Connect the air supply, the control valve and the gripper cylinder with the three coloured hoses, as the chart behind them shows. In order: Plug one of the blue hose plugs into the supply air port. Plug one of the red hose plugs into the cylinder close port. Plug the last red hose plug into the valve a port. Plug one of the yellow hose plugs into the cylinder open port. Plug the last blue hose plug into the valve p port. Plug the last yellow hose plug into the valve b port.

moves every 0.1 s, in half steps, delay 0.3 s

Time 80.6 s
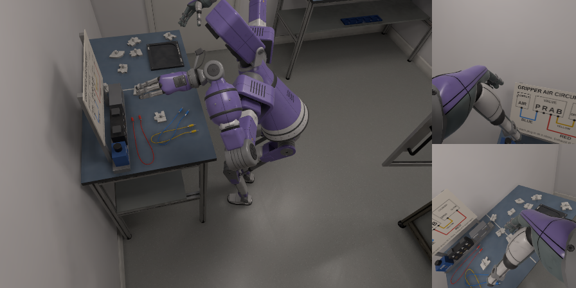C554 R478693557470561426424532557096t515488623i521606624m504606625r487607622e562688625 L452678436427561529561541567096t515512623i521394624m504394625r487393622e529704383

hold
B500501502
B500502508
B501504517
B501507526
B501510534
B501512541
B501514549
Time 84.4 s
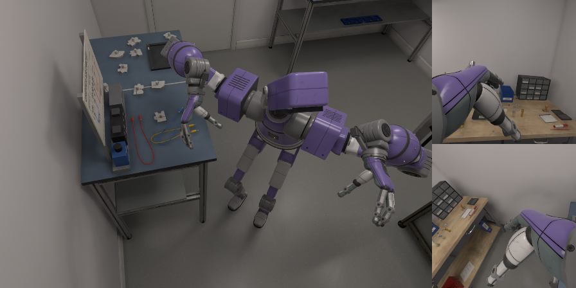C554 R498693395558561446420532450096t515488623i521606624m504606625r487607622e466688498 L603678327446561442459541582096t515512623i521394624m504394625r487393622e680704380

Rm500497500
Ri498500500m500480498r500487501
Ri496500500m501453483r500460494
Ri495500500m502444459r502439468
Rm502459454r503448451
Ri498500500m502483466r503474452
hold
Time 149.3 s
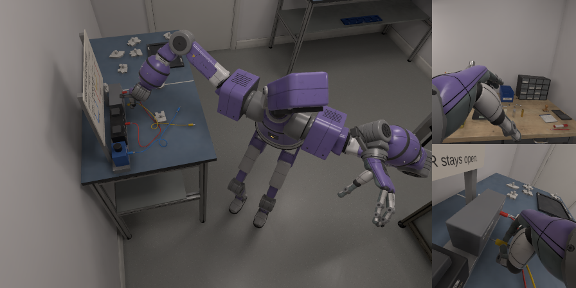C554 R403778505472596494477500597000t519535606i519556608m507545563r490543555e474682503 L603678327446561442459541582096t515512623i521394624m504394625r487393622e680704380

hold
Rt501508497i501493496
Rt501510496i502491495
Rt501511495i502490494
Rt502513493i503488493
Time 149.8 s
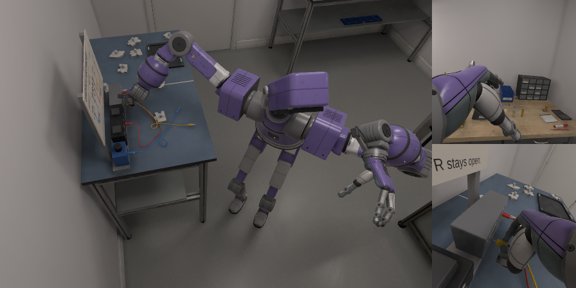C554 R401778504472596494477499597000t518535606i519556608m507545563r490543555e473683503 L603678327446561442459541582096t515512623i521394624m504394625r487393622e680704380

R502500499t503514492i503487491
R508500501t502514492i503487492
R512500503t502512494i503489493
R512500503t501508496i502492496
R508500501t500506497i501494497
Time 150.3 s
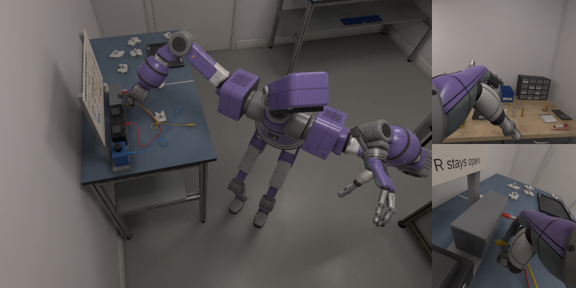C554 R401778504471596494477500597000t518535606i519556608m507545563r490543555e473682503 L603678327446561442459541582096t515512623i521394624m504394625r487393622e680704380

hold
hold
R500498500499500506500t501507497
R497498500498500511500
R493498497497498510500
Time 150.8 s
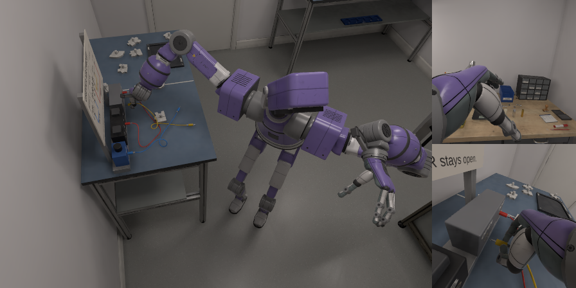C554 R404778505471596494477500597000t518535606i519556608m507545563r490543555e474681503 L603678327446561442459541582096t515512623i521394624m504394625r487393622e680704380

R488500497
R486500498500500500500
R490500497
R496500498
hold
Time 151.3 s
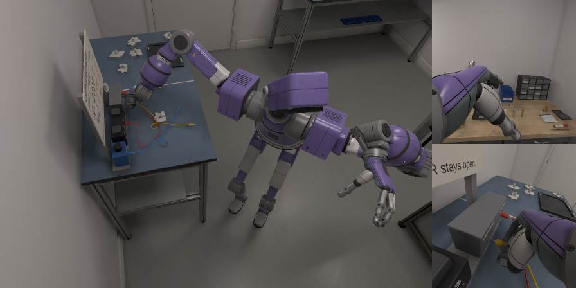C554 R402777504466594492476500597000t518535606i519556608m507545563r490543555e474681504 L603678327446561442459541582096t515512623i521394624m504394625r487393622e680704380

hold
hold
R498500497500504500500t501510495i502491494r500500501
R495502496500508500500t501512494i502489493
R491502494500512500500t502513493i503488492
R484502492500516500500t502515491i502485490
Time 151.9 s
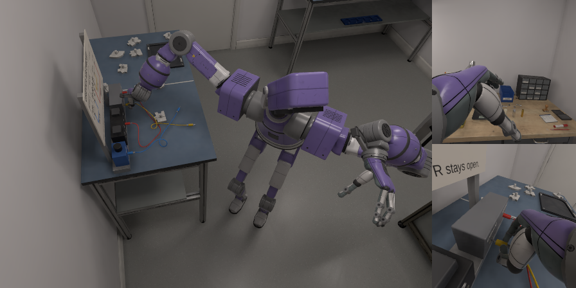C554 R401778504466594492477500597000t518535606i519556608m507545563r490543555e473682503 L603678327446561442459541582096t515512623i521394624m504394625r487393622e680704380

R480500490500516500500t503517490i501482487
R481500494500516500500t504520488i504481487
R480498492498512501500t505521487i505479485
R478496494t506523485i505477483
R477496495500502503500t506523485
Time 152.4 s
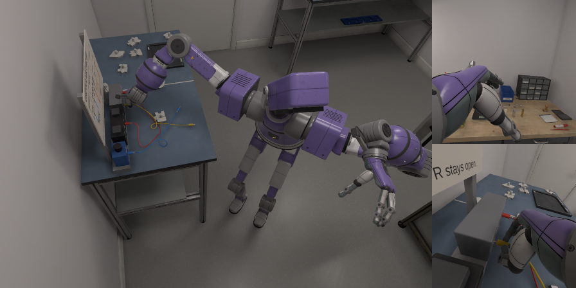C554 R399778503466594497488499599000t516536606i519556608m507545563r490543556e471685502 L603678327446561442459541582096t515512623i521394624m504394625r487393622e680704380

R478496496501502502500
R478500496500500500500
R479502498
R482504498498498501500
hold
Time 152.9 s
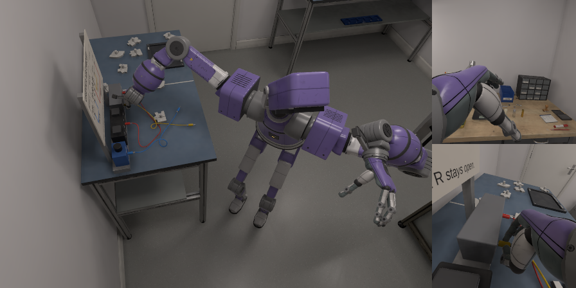C554 R398778503466594499495499600000t513537605i519557609m507545563r490543556e469687502 L604678327446561442459541582096t515512623i521394624m504394625r487393622e680704380

R487500495500498500500
hold
hold
hold
R492500499500498500500
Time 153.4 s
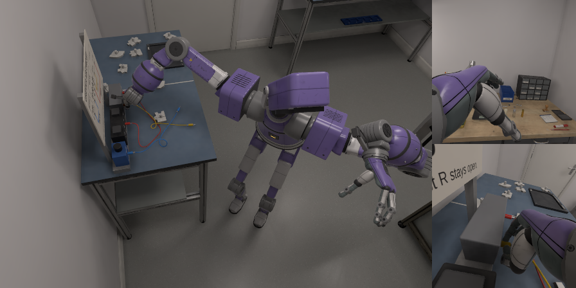C554 R396778503465594499494499600000t512537605i519556608m507545563r490543556e469688502 L603678327446561442459541581096t515512623i521394624m504394625r487393622e680704380

R497500500500494500500
R500500500500492500500
R503500500500492500500
R506498501500494500500
R507498503499496498500
Rt505521485i504480484r500500499
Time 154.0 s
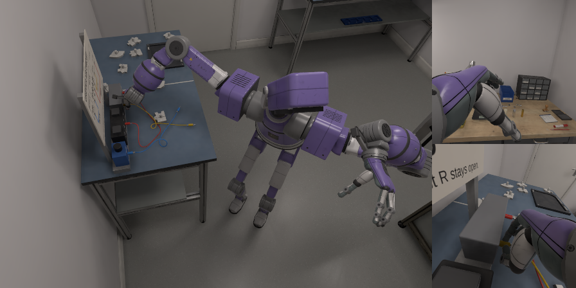C554 R397778503465594497490499599000t514537606i519556608m507545563r490543556e469687502 L603678327446561442459541581096t515512623i521394624m504394625r487393622e680704380

R506498501t505523483i505478482
hold
hold
Rt503513492i503487492
Rt501500500i500499500
R507500503t500499500i500501500
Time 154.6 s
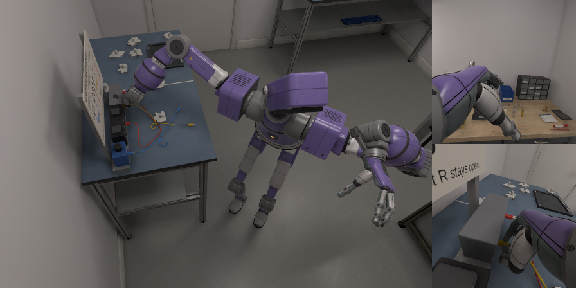C554 R397778503466594496487500599000t515536606i519556609m507545563r490543555e470686502 L603678327446561442459541581096t515512623i521394624m504394625r487393622e680704380

Rt500498500i500502500
Ri500502499
R503500500t499498499i500503499
Rt500492501i499509499m500499504r500498504
Rt501492501i499508499m500499506r500497506
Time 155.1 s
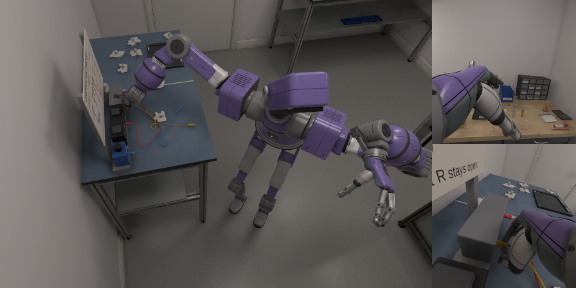C554 R398778503466594496487500599002t515534607i518557609m507545563r490543555e470685502 L603678327446561442459541582096t515512623i521394624m504394625r487393622e680704380

Rt502497500i499505500r500498508
Rm499500506
Ri500499500m499500506r500500505
Rt501501500
R510490503m500500502
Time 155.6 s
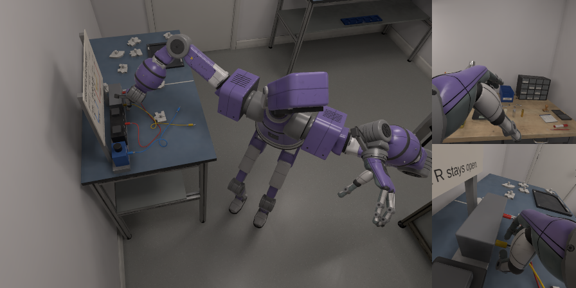C554 R398778504466594496488500599013t516526607i517566608m507544568r490540561e471685502 L603678327446561442459541582096t515512623i521394624m504394625r487393622e680704380

R526474506m500500501
R539466506501510502500
R542468507501526502500
R544478503500542500500
R553484499500552500500
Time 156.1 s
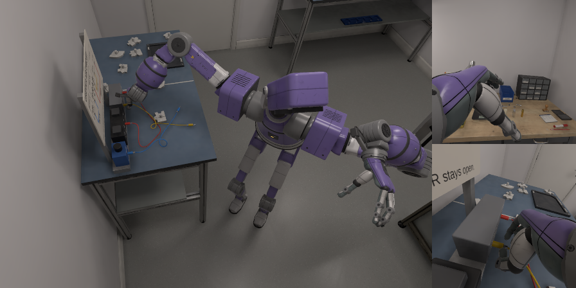C554 R402774504465594496489500599011t517529607i517565608m506543574r490540566e474680502 L603678327446561442459541581096t515512623i521394624m504394625r487393622e680704380

R561488496500556500500e499496496
R565492495501560502500
R567498494501560502500
R566502492500560500500
R566502492500562500500
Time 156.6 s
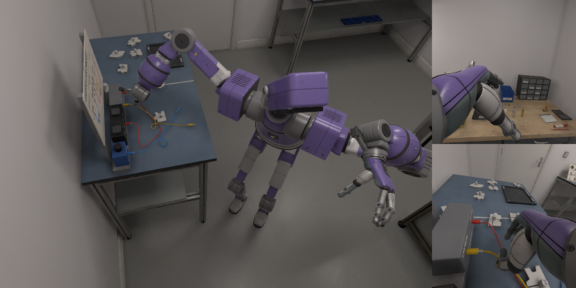C554 R414769505465593510526500597011t517529607i517565608m506543574r490540566e475677501 L603678327446561442459541581096t515512623i521394624m504394625r487393622e680704380

R566504492500560500500
R566506492502560499500
R566506492502560499500
R564508493502560499500
R563510495502560499500
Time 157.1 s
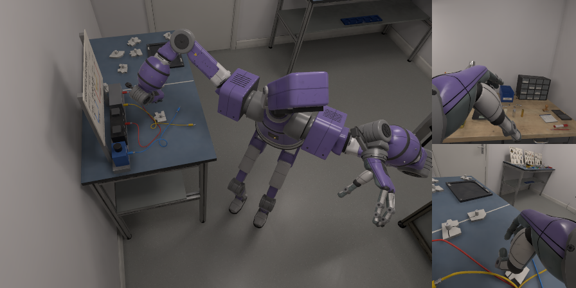C554 R433769504474593527573501568011t517529607i517565608m506543574r490540566e474677500 L603678327446561442459541582096t515512623i521394624m504394625r487393622e680704380

R563514495502560499500
R561518493501560502500
R557526494501560502500
R551534496502558499500
R542536497500552497500
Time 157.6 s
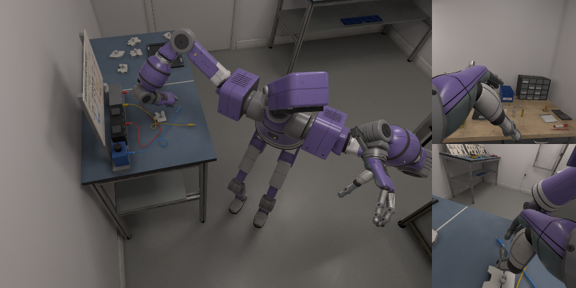C554 R451771503493592539598500519011t517529607i517565608m506543574r490540566e475677501 L603678327446561442459541582096t515512623i521394624m504394625r487393622e680704380

R533532498499544498500
R522520499500528500500
hold
R502502499
hold
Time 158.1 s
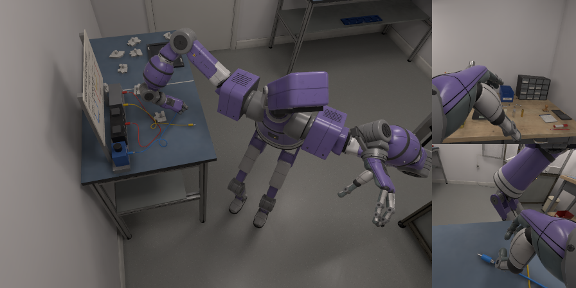C554 R465780502513591538594500467011t517529607i517565608m506543574r490540566e475680504 L603678327446561442459541582096t515512623i521394624m504394625r487393622e680704380

hold
R488516521
R477532541
R479544540
R484548526
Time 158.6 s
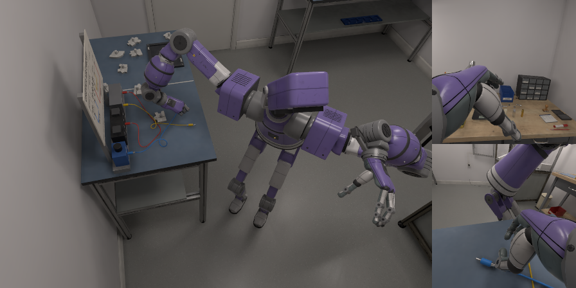C554 R465782503514591538594500465011t517529607i517565608m506543574r490540566e474682504 L603678327446561442459541582096t515512623i521394624m504394625r487393622e680704380

R492544513
R498532504
R500516500
hold
hold
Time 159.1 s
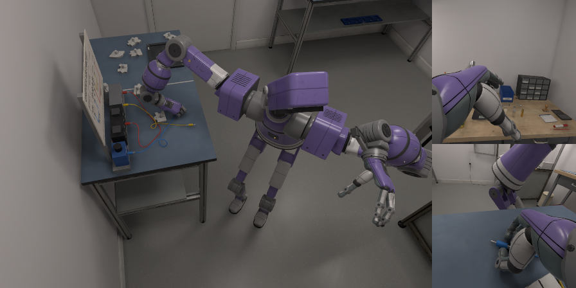C554 R461792509515591538593500464011t517529607i517565608m506543574r490540566e470690505 L603678327446561442459541582096t515512623i521394624m504394625r487393622e680704380

R500504500
hold
Rt499502500i500498500
Rt499504500i500496500
hold
Ri501496501
Rt500502501i501496501
